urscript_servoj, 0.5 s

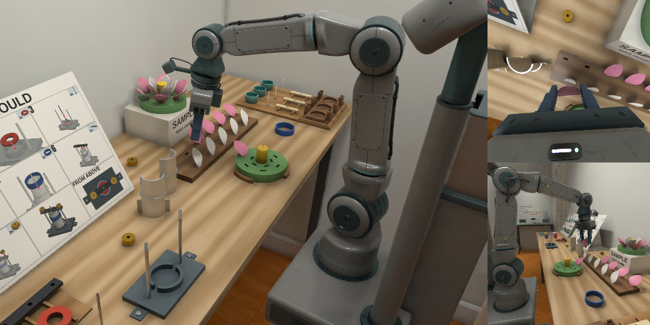R joints 7 0 18 105 3 68 -20, 464 86 119, 12 7 -99, 50 -87 0, 44. Torso joints 260. Camera -120 901 649, 41 -75 -52, -86 -51 6
servoj([0.1276, -0.0055, 0.3113, 1.8296, 0.0528, 1.1855, -0.3543])
rq_move(153)
set_torso([0.260])

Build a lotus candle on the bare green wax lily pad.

servoj([0.1597, -0.1911, 0.1887, 2.0144, 0.1769, 1.2102, -0.9133])
rq_move(162)
